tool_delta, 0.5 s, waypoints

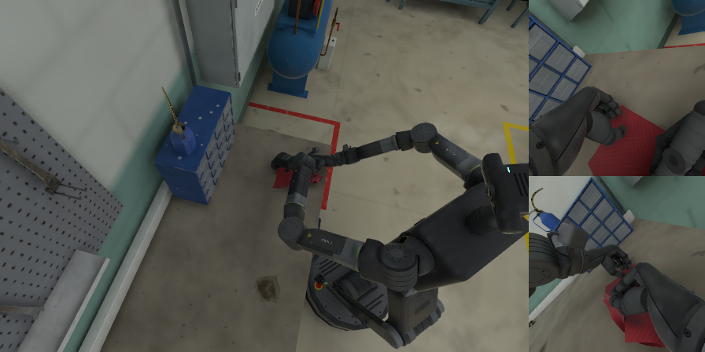R 234 1111 622, -65 19 -74, -74 10 67, 0, tips 15 39 124, 19 51 126, 5 49 125, -13 47 122, -27 49 109. L 136 1154 673, -1 100 1, 67 1 -74, 21, tips 15 -29 124, 21 -64 125, 4 -65 125, -13 -65 122, -27 -68 109. Camera 1169, 3 88 48, 100 -4 0

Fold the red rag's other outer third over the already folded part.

R497494487500501500500t502521492i500487495m500495497r500501500l500500500 L500501506499500500501t500500500i500499500m500500499r500500500l500500500
